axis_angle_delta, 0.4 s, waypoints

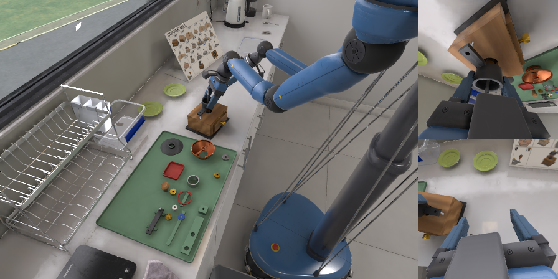R 621 -206 1002, 61 24 -75, 36 -93 0, 94. L 617 20 989, 30 34 -89, -75 66 0, 60. Base. Camera 91 845 1737, 37 -59 -71, -84 -54 1

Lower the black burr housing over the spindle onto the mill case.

right position: 0.0 0.0 0.0
left position: 0.0 0.1 -0.3; rotation: 0.60 -0.79 -0.12 0.1; gripper: 5.0
base: 0.0 0.0 0.0
